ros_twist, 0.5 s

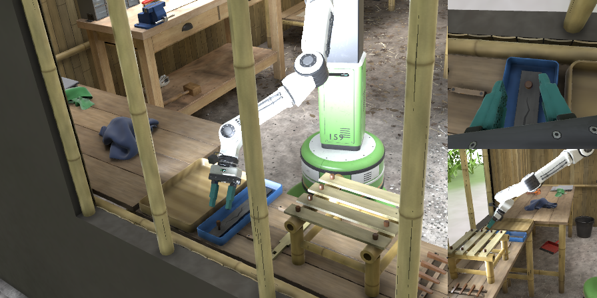R 951 -205 102, 66 -3 -75, -5 -100 0, 46. Camera 2348 442 1190, -79 -35 -50, -34 93 -11

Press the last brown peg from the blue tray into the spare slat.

twist: {linear: {x: 0.006, y: -0.013, z: -0.011}, angular: {x: 0.00, y: 0.00, z: -0.03}}
gripper: {position: 0.046}
